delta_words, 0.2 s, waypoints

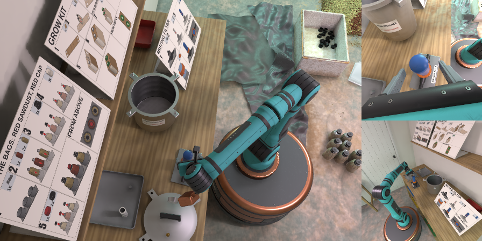R 64 1392 514, -12 77 62, 98 0 18, 85. Base. Camera 1546, 2 89 45, 100 -2 0

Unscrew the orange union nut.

R left 2 down 57 away 10 tipnear 1 B500500500
